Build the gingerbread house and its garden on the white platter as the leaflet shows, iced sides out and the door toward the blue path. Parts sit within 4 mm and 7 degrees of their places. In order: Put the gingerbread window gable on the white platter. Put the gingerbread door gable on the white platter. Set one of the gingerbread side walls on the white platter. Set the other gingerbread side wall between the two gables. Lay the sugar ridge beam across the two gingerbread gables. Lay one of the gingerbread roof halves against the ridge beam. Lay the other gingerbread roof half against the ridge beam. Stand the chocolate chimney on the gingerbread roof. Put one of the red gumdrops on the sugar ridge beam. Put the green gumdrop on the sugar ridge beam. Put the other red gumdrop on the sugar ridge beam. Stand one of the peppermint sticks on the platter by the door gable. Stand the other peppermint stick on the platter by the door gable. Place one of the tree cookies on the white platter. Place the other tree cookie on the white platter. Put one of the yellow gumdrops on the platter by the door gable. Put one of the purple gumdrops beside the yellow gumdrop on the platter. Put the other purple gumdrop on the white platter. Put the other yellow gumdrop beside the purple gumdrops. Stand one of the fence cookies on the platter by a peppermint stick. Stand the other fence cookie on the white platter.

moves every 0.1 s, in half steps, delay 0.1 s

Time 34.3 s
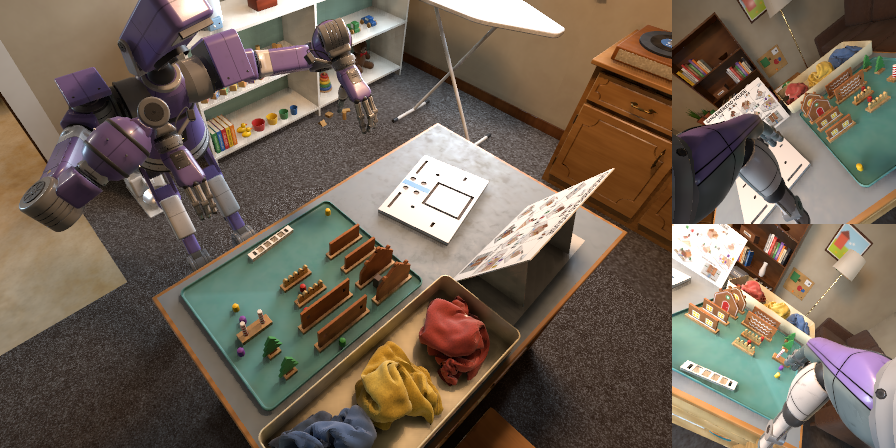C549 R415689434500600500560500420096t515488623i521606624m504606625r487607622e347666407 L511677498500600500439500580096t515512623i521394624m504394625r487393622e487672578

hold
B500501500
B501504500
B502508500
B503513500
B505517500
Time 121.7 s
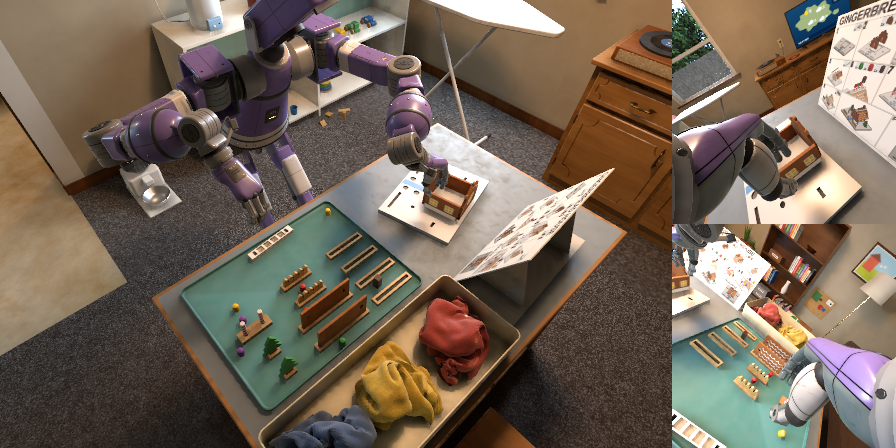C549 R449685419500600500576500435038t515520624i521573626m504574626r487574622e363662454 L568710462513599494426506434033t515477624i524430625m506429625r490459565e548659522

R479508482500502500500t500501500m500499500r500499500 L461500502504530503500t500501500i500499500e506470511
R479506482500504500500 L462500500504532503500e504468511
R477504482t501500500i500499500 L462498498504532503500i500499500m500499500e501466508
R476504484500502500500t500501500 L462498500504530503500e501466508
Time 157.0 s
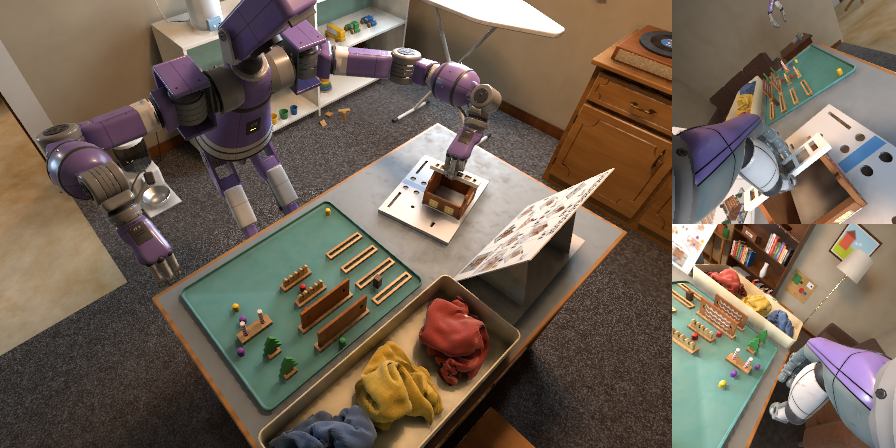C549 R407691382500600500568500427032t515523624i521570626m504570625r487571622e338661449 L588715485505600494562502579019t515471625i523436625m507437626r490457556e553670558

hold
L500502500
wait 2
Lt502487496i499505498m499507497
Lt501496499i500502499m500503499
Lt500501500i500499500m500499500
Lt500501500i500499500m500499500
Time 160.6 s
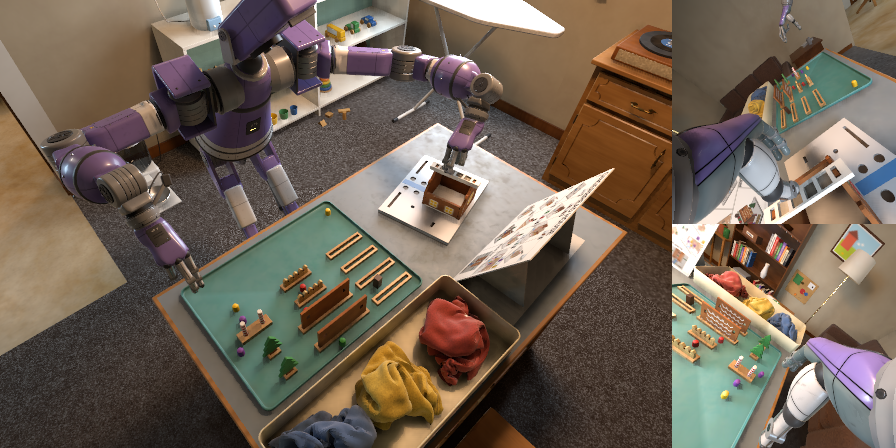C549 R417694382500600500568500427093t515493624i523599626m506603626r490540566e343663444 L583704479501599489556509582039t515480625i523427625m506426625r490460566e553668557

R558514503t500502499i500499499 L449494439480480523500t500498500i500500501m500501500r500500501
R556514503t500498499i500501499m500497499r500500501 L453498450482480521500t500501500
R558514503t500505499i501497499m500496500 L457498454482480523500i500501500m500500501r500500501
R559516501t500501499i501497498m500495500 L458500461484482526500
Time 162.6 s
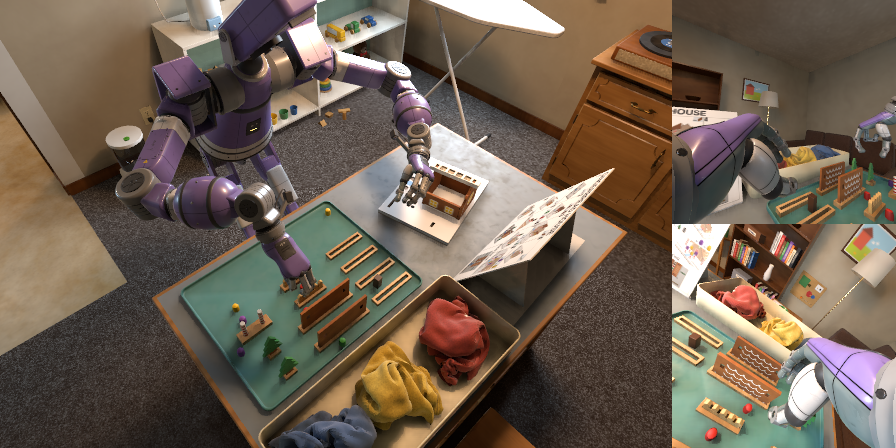C549 R478710385500600500565500424040t515519625i524574625m506574625r490540566e390674422 L544705447451554431458555572030t515475624i523430625m506431625r490460566e548690571

R544530501t500504500i500495500m500496500 L487502504493484529500
R538534500t500505500 L489500504493484529500
R533534499t500503499m500498499 L491504507493484529500m500501500
R524528500t500510498i499495499m500495498r500500498 L494502509493484529500
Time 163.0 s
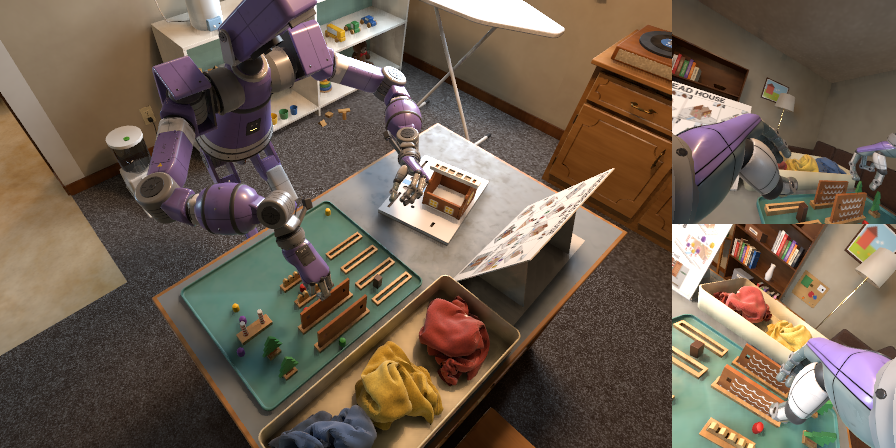C549 R487716385500600500565500424031t515523625i524569626m506569626r490540566e399677421 L542705448450541424441548565029t515475624i523431625m506431625r490460566e545697574

R516520501t500502500i500499500m500499500r499500500 L494504513493484529500t500497500i500501500e481528517
R510512500t500503500i500498500m500499500 L496502513493484531500t500499500
R504508499t499497501i500502500m500502501r500500501 L497504516493484529500t500498500m500501500
L497504516493484529500t499500500
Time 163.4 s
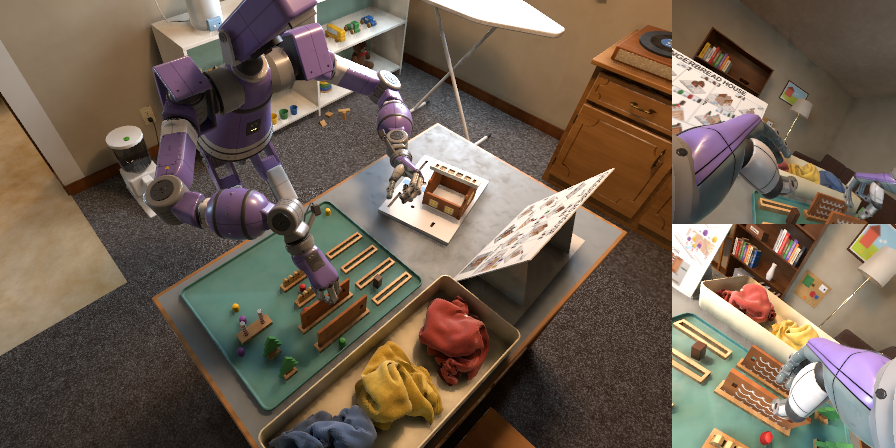C549 R492721385500600500565500424023t515528624i524566625m506566625r490540566e403679422 L541705450452524415423534553027t516474624i523432625m506432625r490460566e541702578

L499504518493484529500
Rt500499500 L499504520495484530500e485512518
L501504520496484528500i500501500
L501504518496484526500
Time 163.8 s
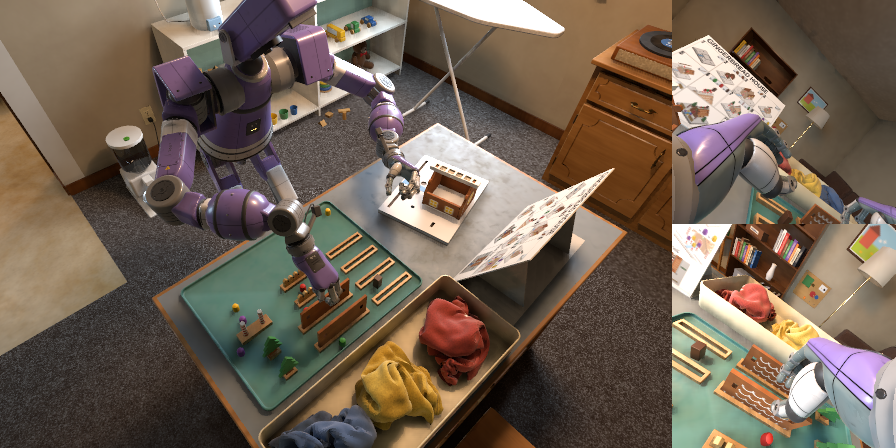C549 R492722385500600500565500424026t515527624i523567625m506567625r490540566e403680422 L541706454459511409411518542026t515473624i523432625m506433625r490460566e537706582

L501504516496486524500
L500504514497490518500
L500502510496492512500
L501500506497496508500
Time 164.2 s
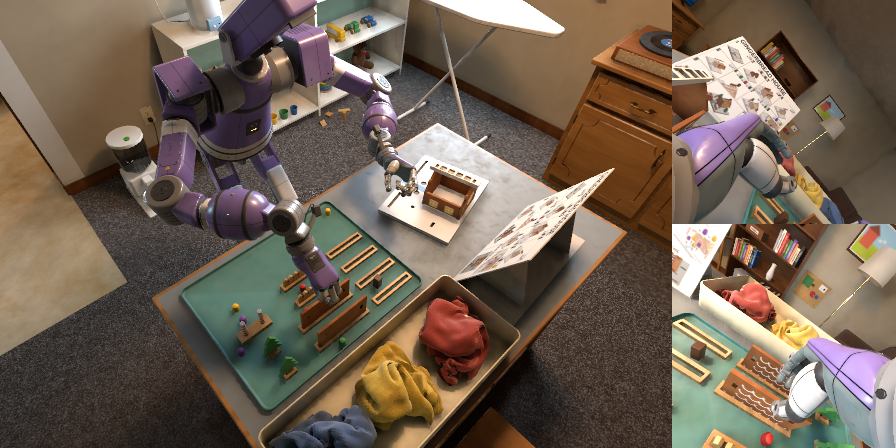C549 R492722385500600500565500424026t515526624i523567625m506567625r490540566e403680422 L541706458467502405406504533026t515474624i523433625m506433625r490460566e534708585

L500500502499498504500
hold
hold
R502504500i500501500
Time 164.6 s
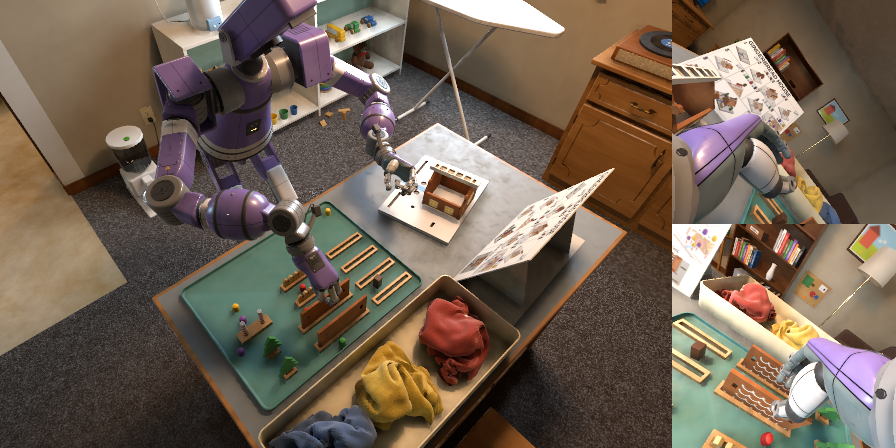C549 R492722385500600500565500424026t515526624i523567625m506567625r490540566e403680422 L542706458470500405405500530026t515474624i523433625m506433625r490460566e533709585

R502510500t500501500i500499500m500499500
R500522502t501504499m500498499
R500528502t500501500m500499500
R500528502t500502500m500499500
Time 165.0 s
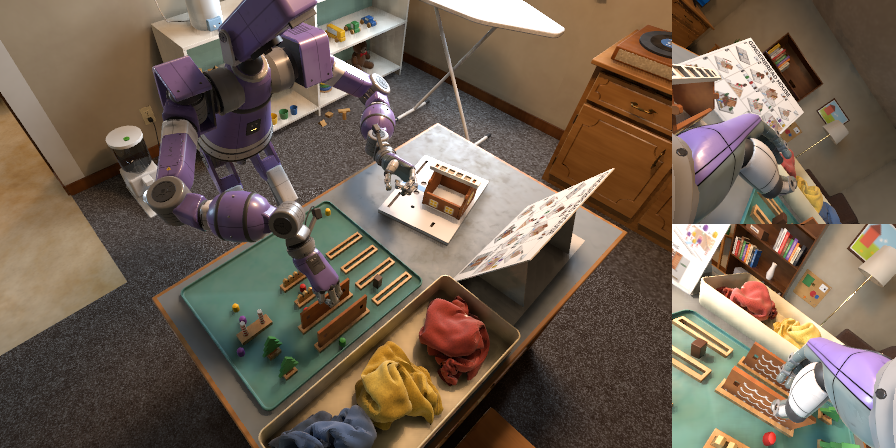C549 R492725386500600500565500424023t515528624i523567625m506566625r490540566e403681422 L542706458470500405405500530026t515474624i523433625m506433625r490460566e533709585

R502524500t500506499i500498500m500497500r500500498
R502516500t500499500i500499500m500500501r500500501
R502510500m500501500r500500501
Rt500496501r500500501
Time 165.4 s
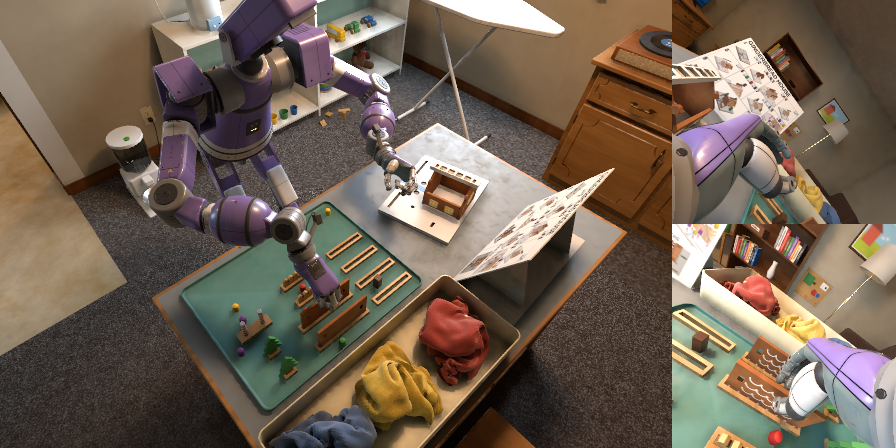C549 R493729386500600500565500424020t515530624i523565625m506565625r490540566e403683423 L542706458470500405405500530026t515474624i523433625m506433625r490460566e533709585

hold
Rt500502500i500499500m500497500
Rt500505500i500496500m500496500
Rt500505500m500496500
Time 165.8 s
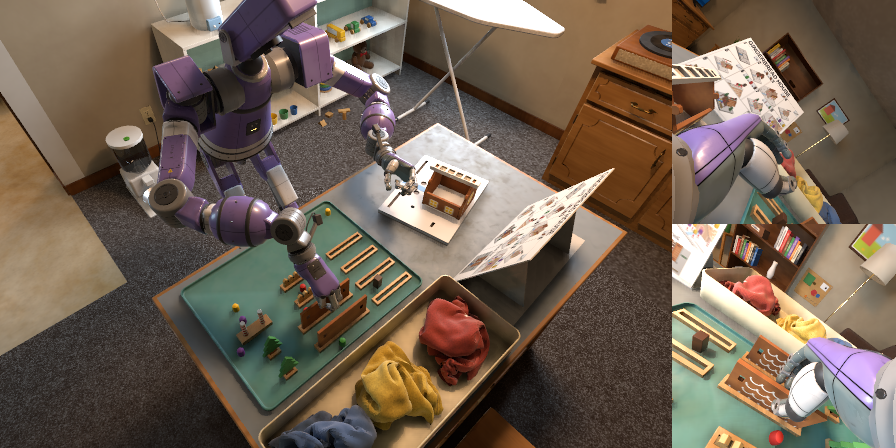C549 R493730386500600500565500424021t515529624i523565625m506565625r490540566e403683423 L542706458470500405405500530026t515474624i523433625m506433625r490460566e533709585

Rt500504500i500496500m500495500
Rt500504500i500496500m500496500
Rt500504500i500496500m500495500
Rt500504500i500496500m500495500
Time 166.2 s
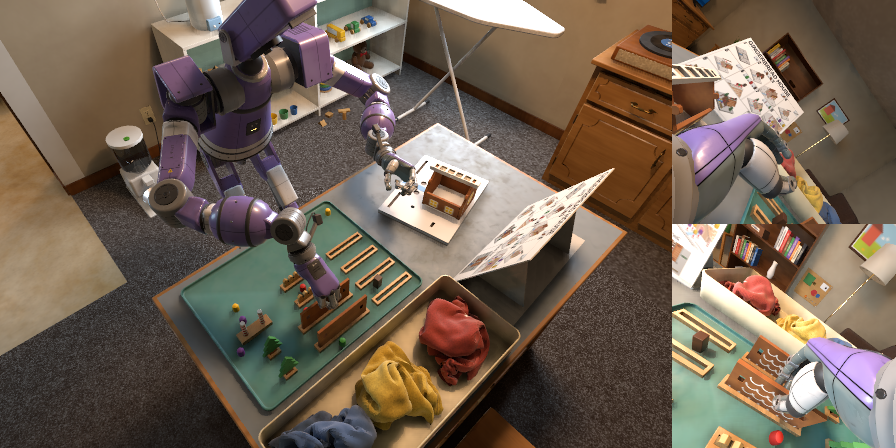C549 R493730386500600500565500424010t515534624i523560625m506559625r490540566e403683423 L542706458470500405405500530026t515474624i523433625m506433625r490460566e533709585

Rt500504500i500496500m500495500
Rt500504500i500496500m500495500
Rt500499500i500496500m500501500
Rt500502499i500499500m500499499
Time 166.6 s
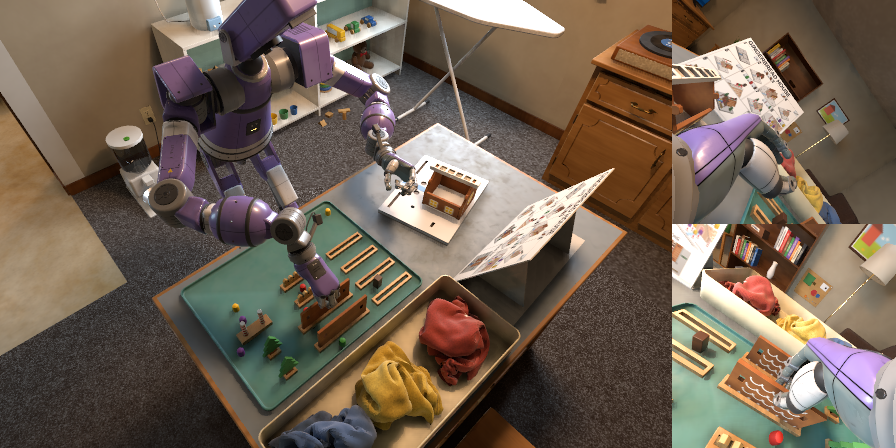C549 R493729386500600500565500424004t515536625i524556625m506555626r490540566e403683423 L542706458470500405405500530026t515474624i523433625m506433625r490460566e533709585

Rt501510497i499498499m500496498r500500499
Rt501517495i499495498m499492497r500500497
Rt502519493i498492497m499491496
Rr500500497
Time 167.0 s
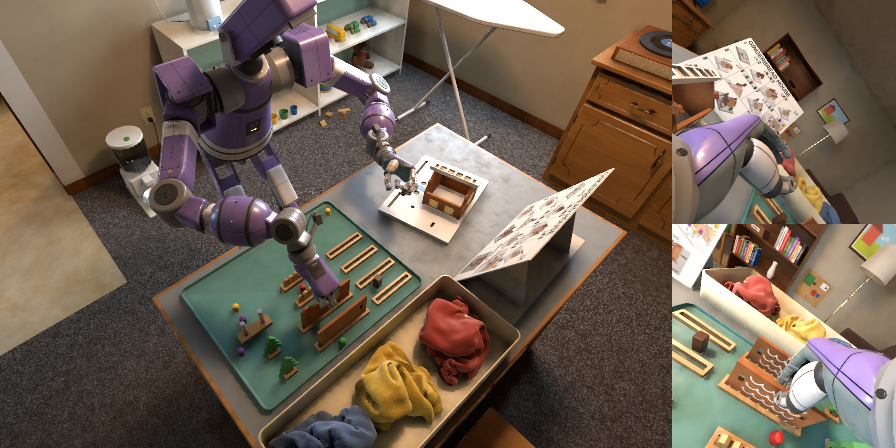C549 R493729386500600500565500424002t515538624i524555625m506555626r490540564e403683423 L542706458470500405405500530026t515474624i523433625m506433625r490460566e533709585

Rm500490495r500500497
R500494500
R500488500r500500497
R500474500
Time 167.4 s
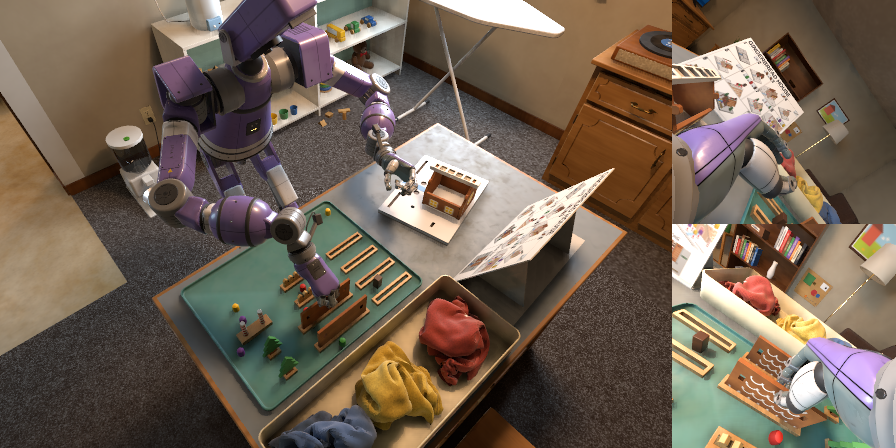C549 R493729386500600500565500424002t515538624i523555625m507555625r490540561e403683423 L542706458470500405405500530026t515474624i523433625m506433625r490460566e533709585

R500466500t501517494r500501497
R503452507
R508444513
R517438521502498500500r500501498
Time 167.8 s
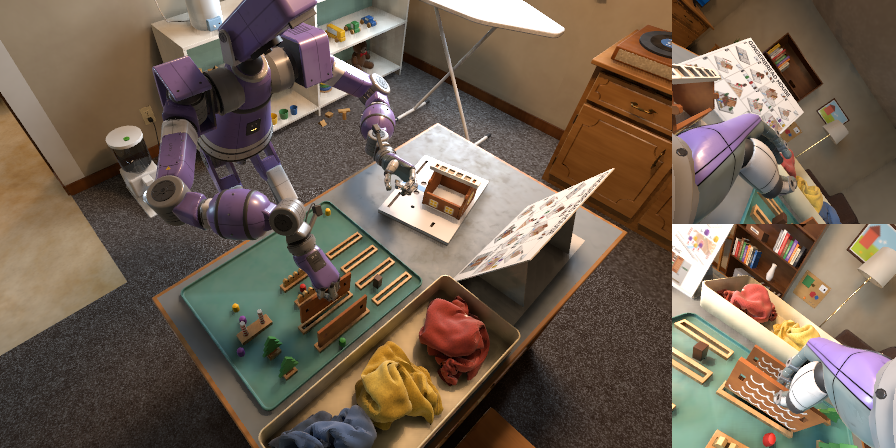C549 R493720386500600500565499424002t516538624i523555625m507555625r490541558e403680422 L542706458470500405405500530026t515474624i523433625m506433625r490460566e533709585

R526438529502494500500
R535448536500490500500
R540456541500486500500
R547466546500480500500
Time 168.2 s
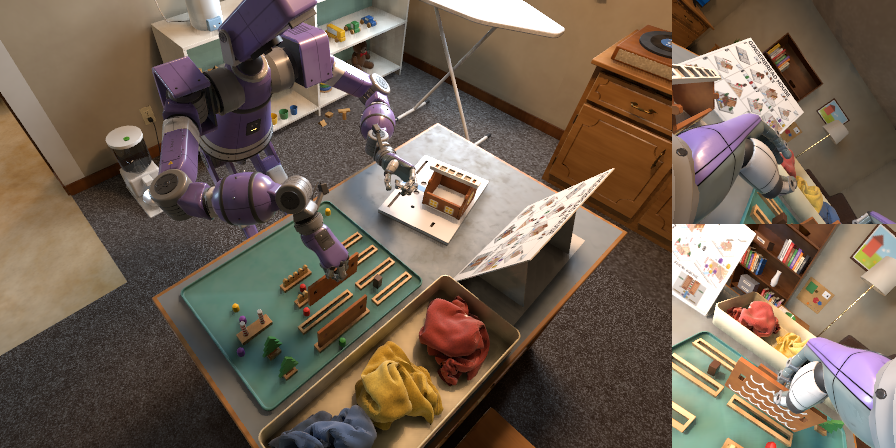C549 R498710392500600500568500427002t516538624i523555626m507555625r490542556e407675422 L542706458470500405405500530026t515474624i523433625m506433625r490460566e533709585

R549476547500478500500
R552480551500478500500
R554482553500478500500
R550486553500478500500
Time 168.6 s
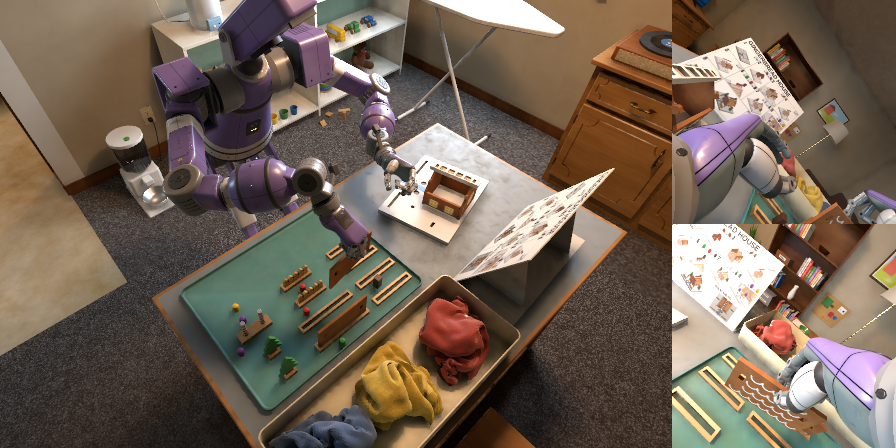C549 R510703404500600500580500440002t516538624i523555626m507555625r490542556e416672423 L542706458470500405405500530026t515474624i523433625m506433625r490460566e533709585

R550486557500476498500
R550486555500476498500
R552482553500476498500
R549482548500480500500
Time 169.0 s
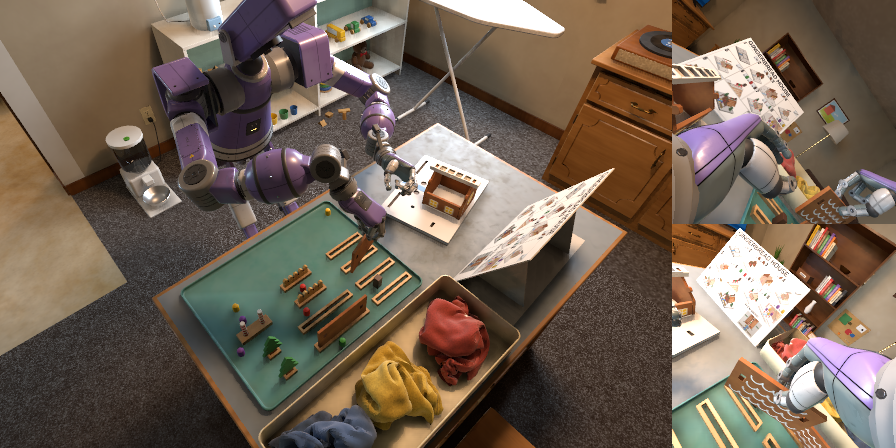C549 R521700415501600500589500454002t516538624i523555626m507555625r490542556e424670425 L542706458470500405405500530026t515474624i523433625m506433625r490460566e533709585

R544484544500482500500
R535488534500484500500
R526490527500488498500
R519492517500492498500
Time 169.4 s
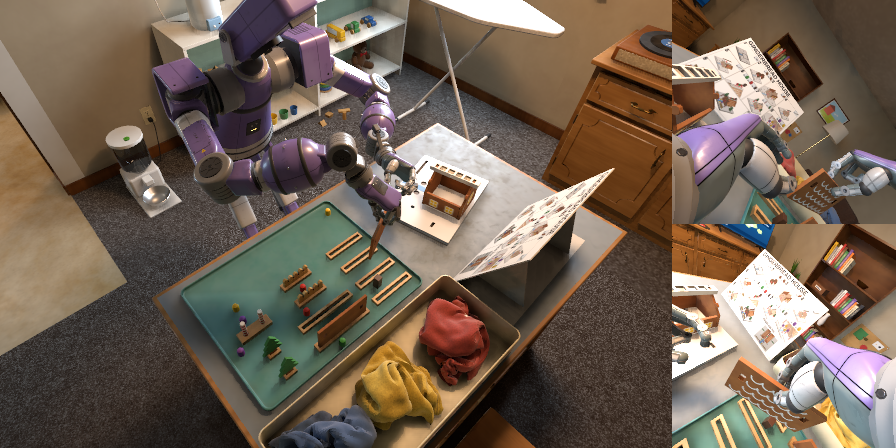C549 R529697424500600500594500466002t516538624i523555626m507555625r490542556e433668428 L542706458470500405405500530026t515474624i523433625m506433625r490460566e533709585

R513496510500494500500
hold
hold
hold
